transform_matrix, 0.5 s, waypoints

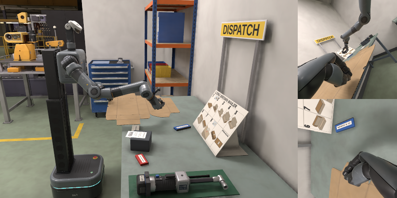R 757 -300 984, 57 80 -18, 19 -34 -92, 0, tips 15 45 122, 24 51 125, 6 50 124, -13 52 121. L 321 85 888, 39 -44 -81, -53 61 -59, 0, tips 15 -45 122, 24 -51 125, 6 -50 124, -13 -52 121. Base. Camera 496 -1814 1522, 10 94 -31, 100 -10 1
right matrix: 0.801 0.187 0.569 0.757 -0.492 -0.337 0.803 -0.300 0.342 -0.923 -0.178 0.984; gripper: 0.000; thumb: 0.015 0.045 0.122; index: 0.024 0.051 0.125; middle: 0.006 0.050 0.124; ring: -0.013 0.052 0.121
left matrix: -0.757 -0.528 0.385 0.321 -0.653 0.613 -0.444 0.085 -0.002 -0.588 -0.809 0.888; gripper: 0.000; thumb: 0.015 -0.045 0.122; index: 0.024 -0.051 0.125; middle: 0.006 -0.050 0.124; ring: -0.013 -0.052 0.121
base: 0.000 0.000 0.000

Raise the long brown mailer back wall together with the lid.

right matrix: 0.801 0.186 0.569 0.757 -0.492 -0.337 0.803 -0.298 0.341 -0.923 -0.179 0.981; thumb: 0.018 0.044 0.121; index: 0.024 0.058 0.125; middle: 0.006 0.064 0.126; ring: -0.015 0.070 0.125
left matrix: -0.754 -0.531 0.386 0.319 -0.657 0.611 -0.442 0.084 -0.001 -0.587 -0.810 0.872; thumb: 0.021 -0.071 0.108; index: 0.023 -0.033 0.116; middle: 0.006 -0.041 0.120
base: 0.000 0.000 -0.001
